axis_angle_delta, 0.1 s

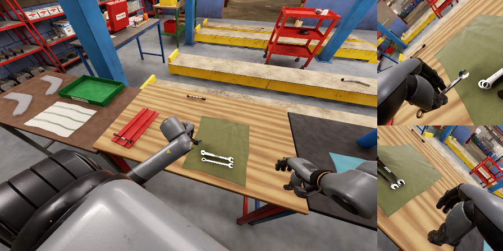R 455 -161 144, 0 0 -100, 91 42 0, 50, tips 17 13 124, 27 80 125, 6 80 124, -16 80 121. L 452 250 84, 0 0 -100, -98 -18 0, 5, tips 17 -36 123, 25 -59 125, 6 -55 125, -14 -43 56. Base. Camera 116 40 651, 55 34 -76, 52 -85 0

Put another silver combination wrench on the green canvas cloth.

right position: 0.0 0.0 0.0; gripper: 5.0; thumb: -0.1 0.0 0.0; index: 0.0 0.0 0.0; middle: 0.0 0.0 0.0; ring: 0.0 0.0 0.0
left position: 0.9 -4.0 0.0; rotation: -0.03 0.30 0.95 0.7; gripper: 0.0; thumb: 0.0 -1.1 -0.4; index: 0.0 0.4 -0.1; middle: 0.0 0.8 -0.4; ring: 0.0 0.0 0.0
base: 0.0 0.0 0.0
